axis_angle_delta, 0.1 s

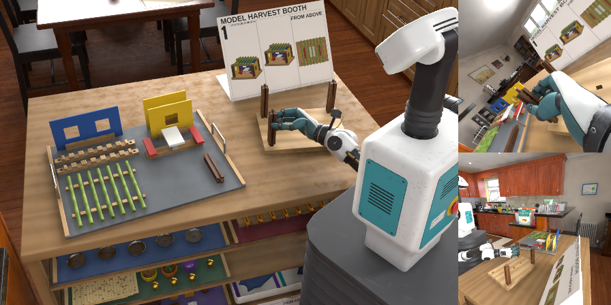R 536 -164 114, 61 79 -7, 79 -60 11, 15, tips 15 30 124, 20 60 126, 4 60 126, -12 59 122, -28 56 109. Base. Camera -366 791 1076, 59 -50 -64, -66 -75 -2

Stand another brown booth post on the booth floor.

position: 0.0 0.1 0.1; rotation: 0.07 -0.99 -0.10 0.1; gripper: 0.0; thumb: 0.2 2.9 -1.2; index: -0.1 -2.0 -0.8; middle: 0.0 -0.4 -0.2; ring: 0.0 -0.5 -0.2; little: 0.0 0.1 0.0
base: 0.0 0.0 0.0
